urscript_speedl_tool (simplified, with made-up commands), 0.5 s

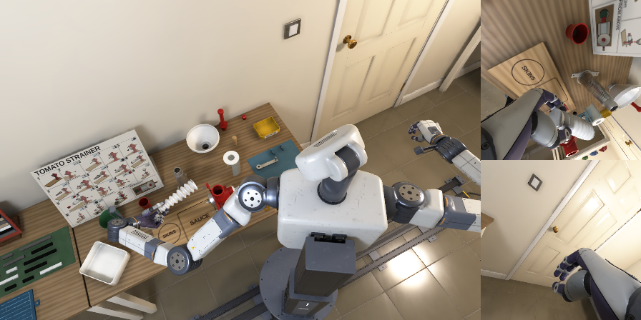R 633 1145 763, -4 93 38, -10 -38 92, 8, tips 15 35 125, 23 59 125, 6 59 125, -10 40 66, -22 39 60. L -427 1274 531, 75 2 66, 2 -100 0, 31, tips 16 -24 124, 24 -69 125, 6 -70 125, -11 -43 56, -22 -42 51. Base. Camera 2270, -6 86 51, 100 7 0

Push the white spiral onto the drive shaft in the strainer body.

right: speedl(in_tool([0.000, 0.000, 0.000, 0.00, 0.00, 0.00]), a=5)
right: rq_move(232)
right: set_thumb([0.000, 0.000, 0.000])
right: set_index([0.000, 0.000, 0.000])
right: set_middle([0.000, 0.000, 0.000])
right: set_ring([0.000, 0.000, 0.000])
right: set_little([0.000, 0.000, 0.000])
left: speedl(in_tool([-0.086, -0.067, -0.020, -0.02, -0.42, -0.02]), a=5)
left: rq_move(212)
left: set_thumb([0.000, 0.000, 0.000])
left: set_index([0.000, 0.000, 0.000])
left: set_middle([0.000, 0.000, 0.000])
left: set_ring([0.000, 0.000, 0.000])
left: set_little([0.000, 0.000, 0.000])
set_base([0.000, 0.000, 0.000])
